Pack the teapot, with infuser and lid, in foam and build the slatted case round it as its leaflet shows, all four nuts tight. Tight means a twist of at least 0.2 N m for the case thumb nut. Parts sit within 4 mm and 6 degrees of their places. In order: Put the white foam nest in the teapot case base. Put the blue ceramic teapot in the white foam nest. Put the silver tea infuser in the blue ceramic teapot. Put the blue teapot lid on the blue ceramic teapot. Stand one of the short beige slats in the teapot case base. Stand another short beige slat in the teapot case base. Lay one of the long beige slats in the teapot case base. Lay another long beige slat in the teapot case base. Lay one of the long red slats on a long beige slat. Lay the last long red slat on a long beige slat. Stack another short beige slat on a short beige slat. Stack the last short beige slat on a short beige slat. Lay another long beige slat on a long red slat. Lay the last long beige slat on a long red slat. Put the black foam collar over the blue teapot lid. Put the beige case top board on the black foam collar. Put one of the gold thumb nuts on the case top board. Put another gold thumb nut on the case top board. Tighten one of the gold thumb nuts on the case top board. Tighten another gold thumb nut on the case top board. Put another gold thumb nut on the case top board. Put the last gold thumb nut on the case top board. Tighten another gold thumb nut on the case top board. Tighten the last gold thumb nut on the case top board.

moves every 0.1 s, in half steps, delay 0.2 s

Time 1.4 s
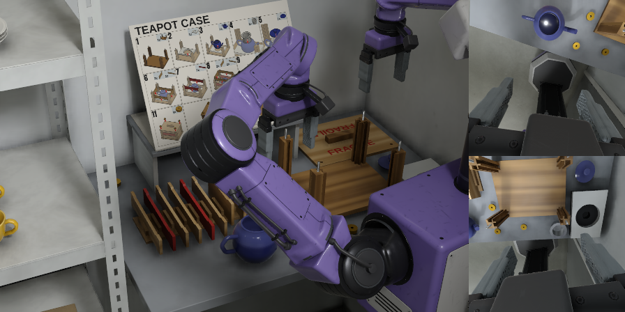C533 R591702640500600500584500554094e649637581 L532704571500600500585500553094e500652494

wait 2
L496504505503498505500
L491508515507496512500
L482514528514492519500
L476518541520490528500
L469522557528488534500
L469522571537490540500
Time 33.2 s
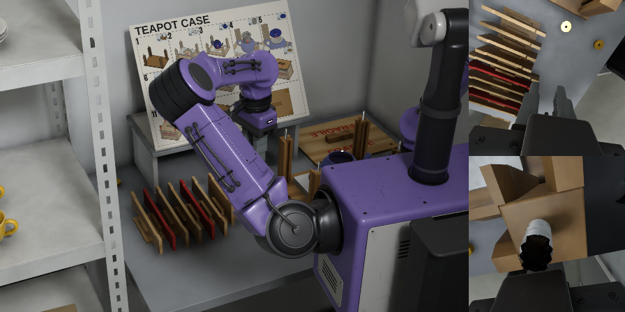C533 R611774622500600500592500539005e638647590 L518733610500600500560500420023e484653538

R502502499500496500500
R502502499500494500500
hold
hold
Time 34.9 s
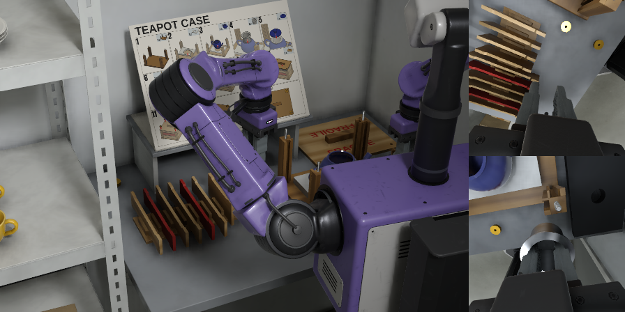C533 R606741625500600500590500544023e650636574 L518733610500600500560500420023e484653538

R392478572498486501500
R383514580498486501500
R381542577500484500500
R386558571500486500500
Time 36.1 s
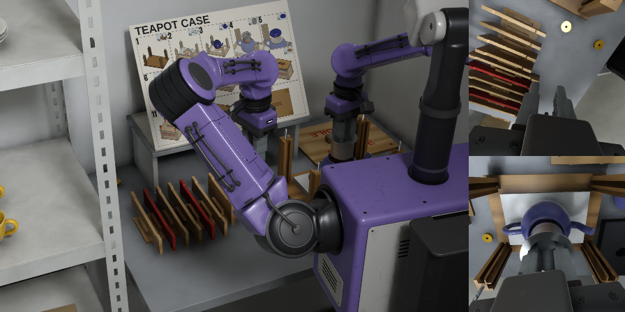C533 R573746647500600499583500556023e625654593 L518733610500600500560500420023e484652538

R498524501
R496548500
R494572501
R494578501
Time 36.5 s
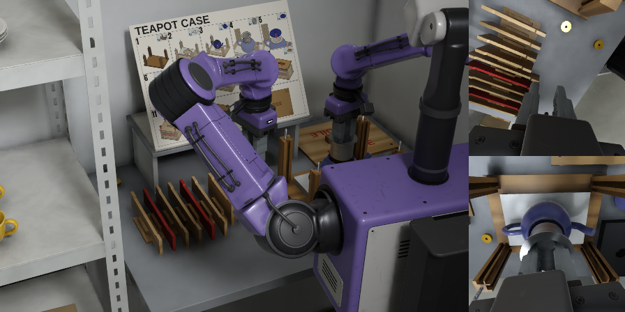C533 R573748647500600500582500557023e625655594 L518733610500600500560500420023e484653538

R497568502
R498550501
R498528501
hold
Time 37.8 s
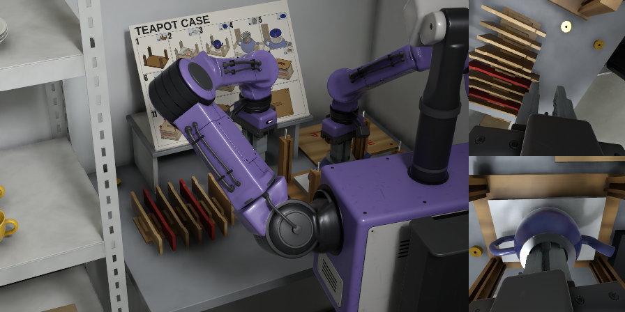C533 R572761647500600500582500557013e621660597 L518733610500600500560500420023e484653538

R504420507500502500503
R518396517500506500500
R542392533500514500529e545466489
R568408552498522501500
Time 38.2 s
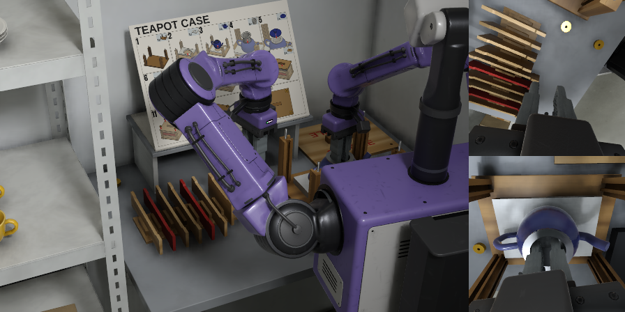C533 R572754647500600500583500556016e623656595 L518733610500600500560500420023e484653538

R590432569498528501500
R603450582497532499500
R608460590499534498500
R610470594499534498500
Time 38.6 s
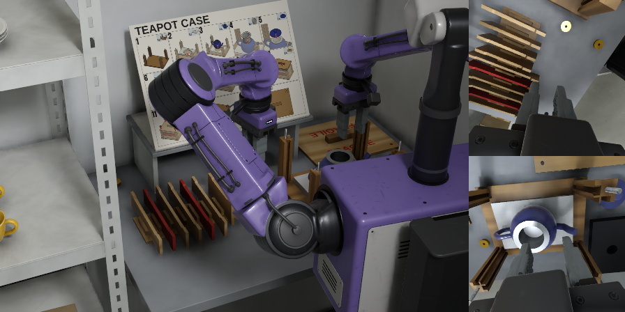C533 R582740655499600500588501547045e632653595 L518733610500600500560500420023e484653538

R607494589500532500500
R599532580500530500500
R585572567502526499500
R566604553502520499500
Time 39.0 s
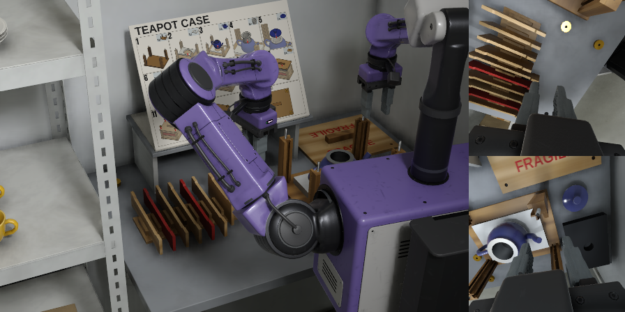C533 R599736669499600499595501530045e638657600 L518733610500600500560500420023e484653538

R548626539502514499500
R536638527502510499500
R525636517
R518620510502504499500
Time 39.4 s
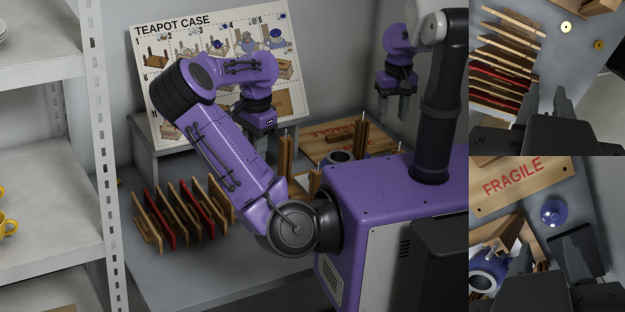C533 R609751677500600499598501520045e639667606 L518733610500600500560500420023e484653538

R509590504
R503554501
hold
hold
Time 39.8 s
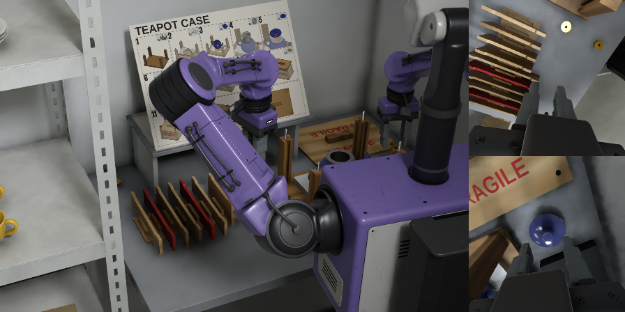C533 R612769679500600499599500517045e638675610 L518733610500600500560500420023e484653538

hold
hold
R502516499501502502500
R503530498
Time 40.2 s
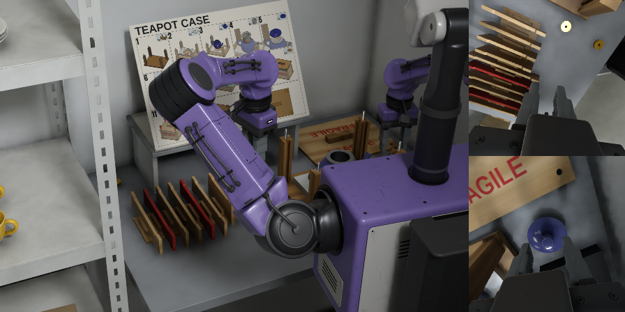C533 R612771679500600500598500517045e637676610 L518733610500600500560500420023e484653538

R503540498
R503538501
R501528502
R501520502
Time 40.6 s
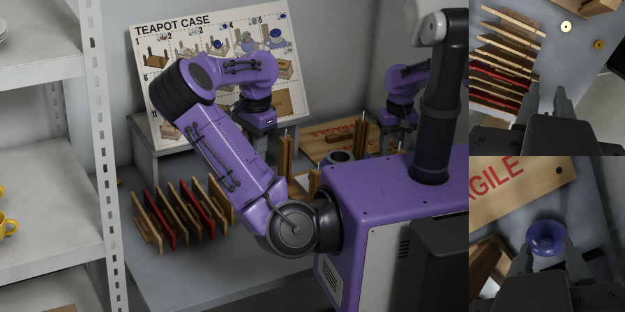C533 R613776679499600500599501517045e637678611 L518733610500600500560500420023e484653538

R500510500
hold
hold
R500500500498500501468
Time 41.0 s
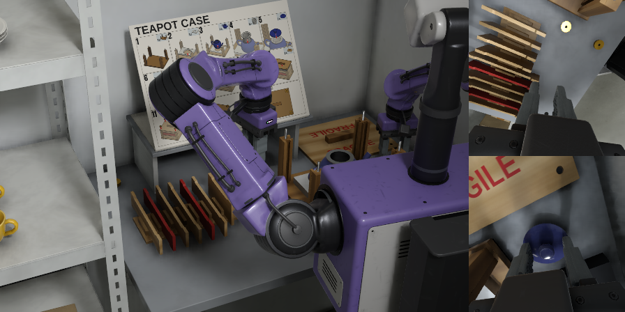C533 R613778679499600500599501516045e637679612 L518733610500600500560500420023e484653538

R500500500
hold
R502502499500500500500
hold
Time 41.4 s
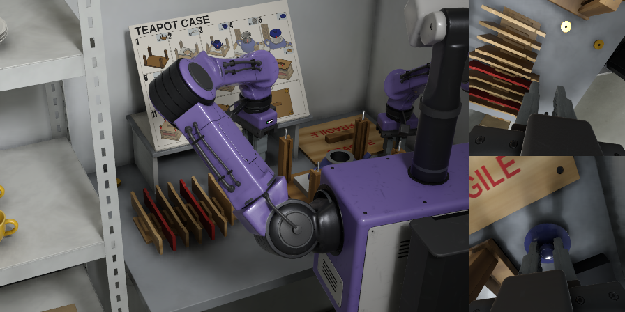C533 R613778679499600500599501516021e637680612 L518733610500600500560500420023e484653538

hold
hold
R498470497
R494436494e510460486
R486392492500502500500e510436475
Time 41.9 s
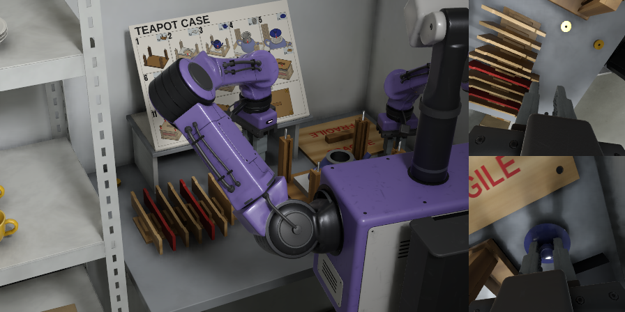C533 R613778679499600500599501516021e637680612 L518733610500600500560500420023e484653538

R480368487e510426468
R477354482
R475350478499502498500
R474350476499504498500
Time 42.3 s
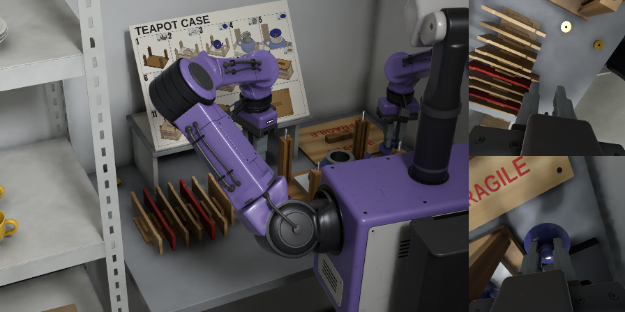C533 R610760677499600500599501516021e639669608 L518733610500600500560500420023e484652538

R469354472
R454366460498506501500
R436384446500508500500
R414426431500512500500
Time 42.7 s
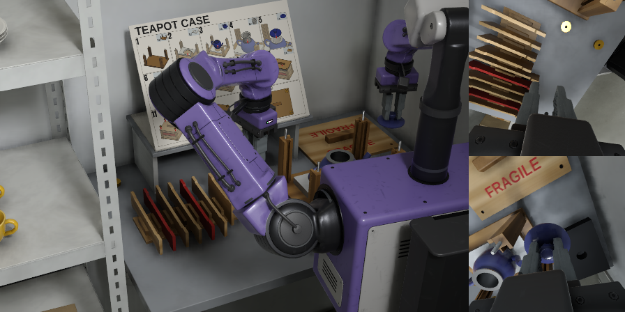C533 R606738673499600500599500514021e638658600 L518733610500600500560500420023e484652538

R399472422499512498500
R393518416497514499500
R394548418498512501500
R400568419498512501500
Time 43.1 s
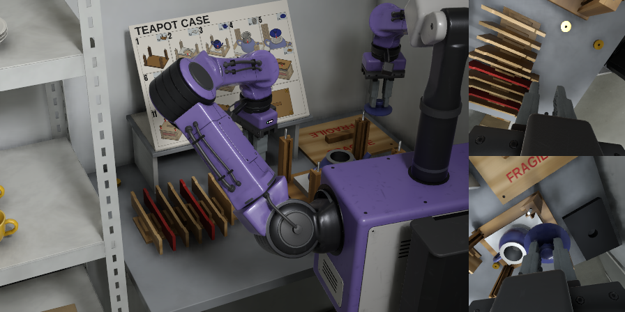C533 R592730662500600500600500508021e632651593 L518733610500600500560500420023e484652538

R407580423500512500500e444508483
R425582436500510500500
R443576453
R466554472
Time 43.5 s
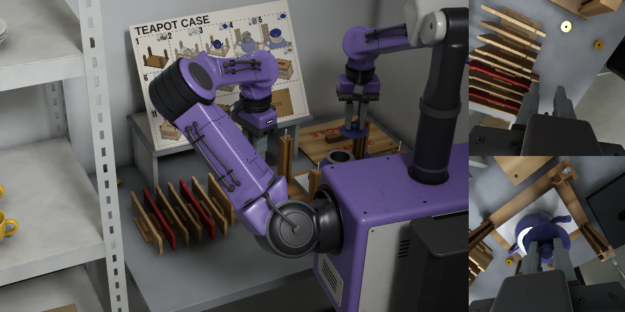C533 R577741650500600500600500501021e623652590 L518733610500600500560500420023e484653538

hold
hold
hold
hold
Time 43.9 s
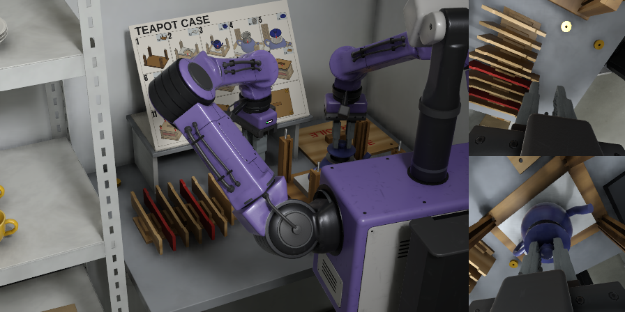C533 R573748647500600500600500500021e619654590 L518733610500600500560500420023e484653538

R500498500500502500500
hold
hold
hold
R500512500
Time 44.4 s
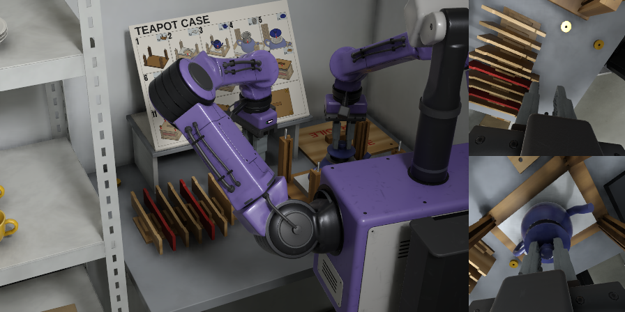C533 R573748647500600500600500499021e619654590 L518733610500600500560500420023e484653538

R497522499
R497528499
R497524499
R500516500
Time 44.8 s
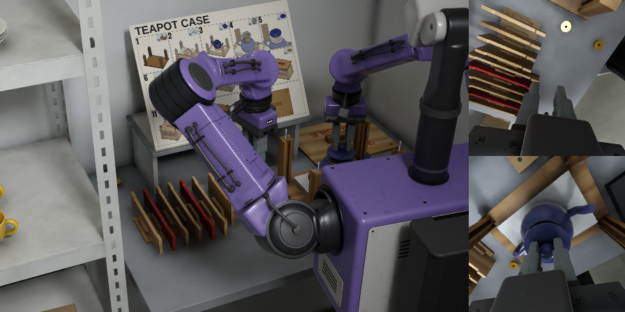C533 R572750647500600500600500499021e619655591 L518733610500600500560500420023e484653538

hold
hold
hold
hold
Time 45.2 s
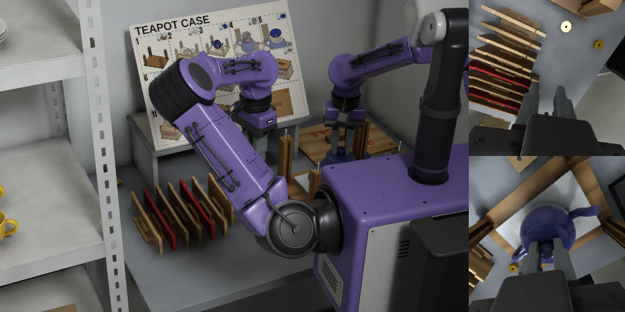C533 R572752647499600500600501499021e618655591 L518733610500600500560500420023e484653538

R500502500500500500515
hold
hold
hold
R497480499
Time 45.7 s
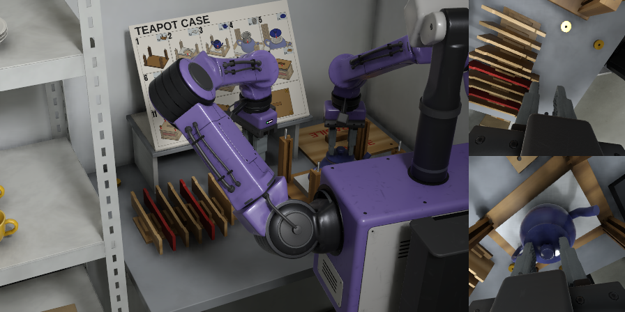C533 R572753647499600500600501499036e618656592 L518733610500600500560500420023e484653538

R496448500500498500500
R476422499500492500500
R445416494500482500500
R415450489500472500484
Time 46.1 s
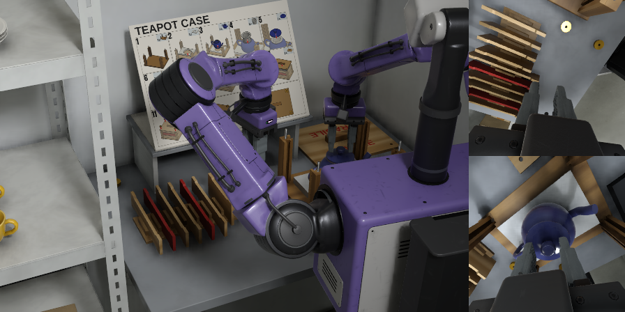C533 R571747647499600500600501500036e619654590 L518733610500600500560500420023e484653538

R399508485499468498500
R408570489499472498500e452570532
R432612493500480500500e461578539
R462626496501488502500e477574543
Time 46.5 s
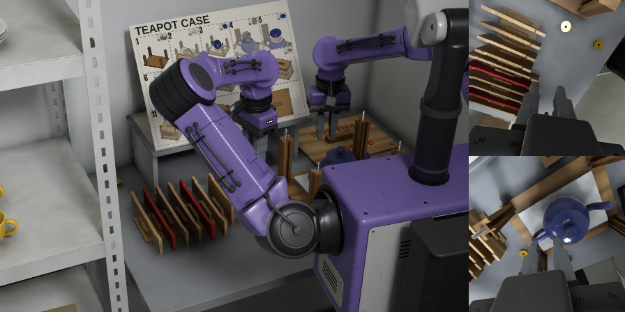C533 R558744645500600500599500515020e613659591 L518733610500600500560500420023e484653538

R486618497501494502500e490562537
R497588495e498544527
R501554497
hold
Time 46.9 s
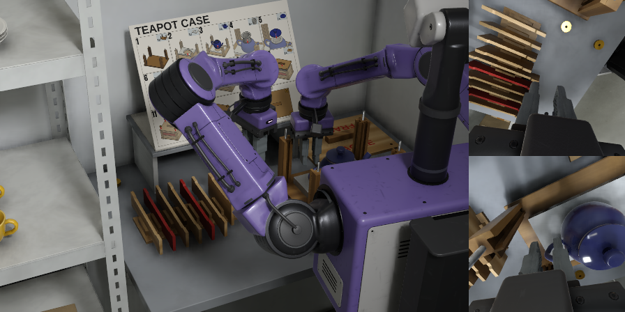C533 R554762645500600500598500520020e610669597 L518733610500600500560500420023e484653538

hold
hold
R502500499
hold
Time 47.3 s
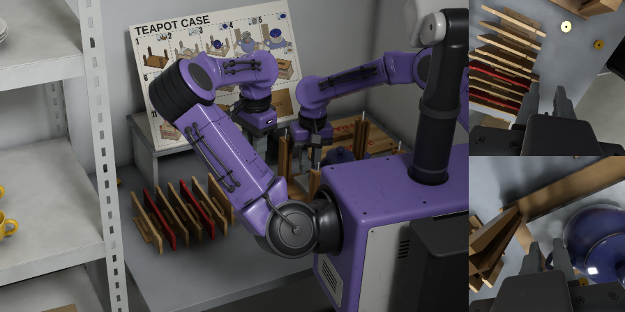C533 R554765645500600500598500520020e610671598 L518733610500600500560500420023e484653538

B500500504
B500500518
L499500498 B500500538
R496500498 B500500554
R493500497 B500500561
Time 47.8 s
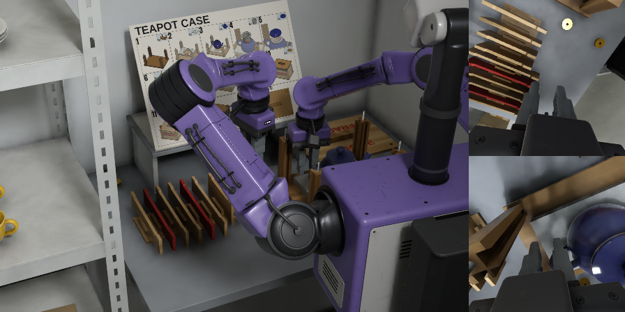C533 R548765643499600500597501524020e606670598 L514733607500600500564500423023e483653533

L495500496 B500500560
B500500550
L503498501 B500500532
hold
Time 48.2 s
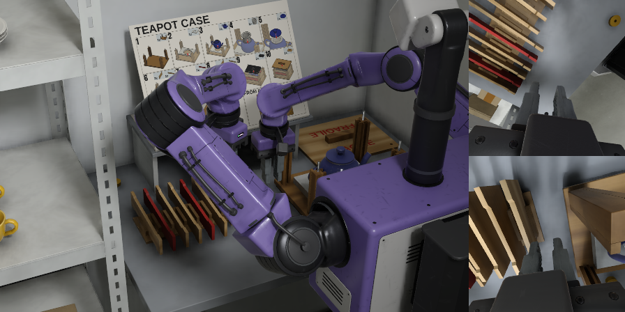C533 R526765633500600500592500540020e591671599 L498733592501600500575500434023e480653514

R505500504 L505500504
hold
L502500503
hold
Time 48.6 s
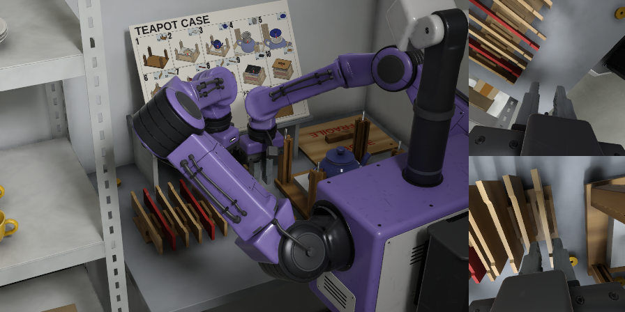C533 R524765632500600500591500542020e589671599 L497733590500600500577500436023e480653512

hold
hold
hold
L506518525502492492476
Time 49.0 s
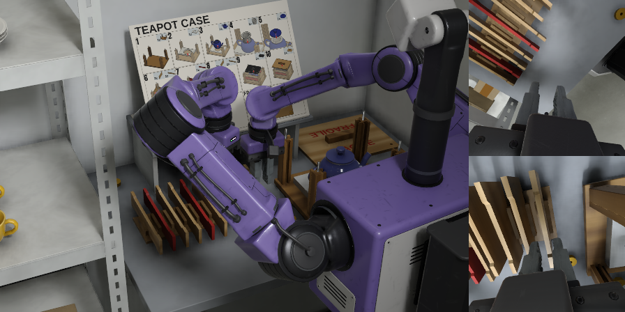C533 R524765632500600500591500542020e589671599 L497733591500600500577500436023e480653512

L511536552506486482500
L515556585511478472500
L518568604514474465500
L520572615515470464500
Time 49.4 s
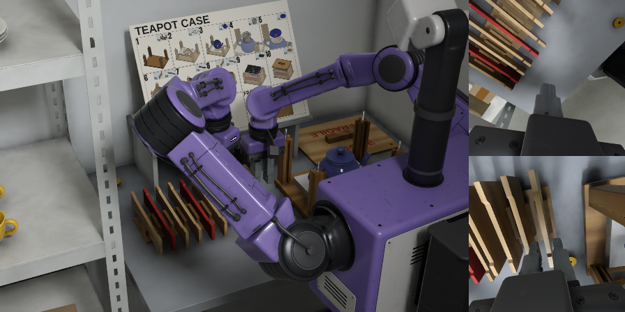C533 R524765632500600500591500542020e589671599 L498736595505600501579497439000e480654515

L522574618517468463500
L518580616518470465500
L516586608519472467500
L511588590519476474500
